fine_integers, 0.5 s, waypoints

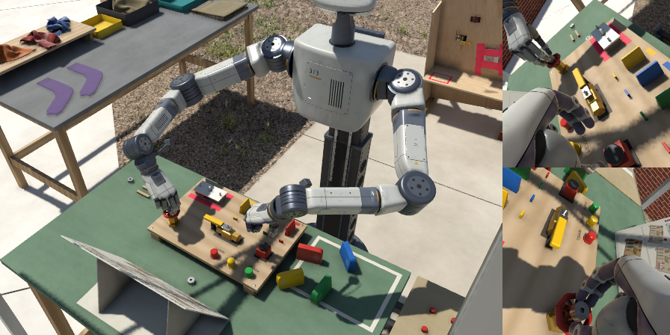R 605 -296 961, 0 -1 -100, 23 97 -1, 24, tips 15 27 124, 23 66 125, 7 66 125, -10 40 64, -21 39 58. L 550 30 992, 0 -1 -100, 0 100 -1, 41, tips 15 -19 124, 24 -75 126, 7 -74 125, -10 -40 66, -22 -39 60. Base. Camera 1294 532 2013, -61 -44 -65, -57 82 -3
60549,-29602,96061,3687,31174,-118,2427,1475,2695,12439,2322,6632,12516,654,6612,12467,-974,4002,6440,-2133,3910,5825,55042,2990,99177,10,-31411,99,4074,1524,-1875,12449,2356,-7458,12553,650,-7442,12543,-1007,-4032,6580,-2162,-3874,5987,0,0,0

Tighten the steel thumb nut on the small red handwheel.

60708,-29446,95920,-10511,29622,-71,2459,1488,2699,12448,2319,6598,12514,654,6712,12567,-972,4019,6516,-2138,3930,5914,55065,3013,99173,10,-31409,115,4080,1534,-1850,12448,2353,-7464,12550,654,-7449,12539,-1011,-4043,6562,-2137,-3867,5987,1,6,2
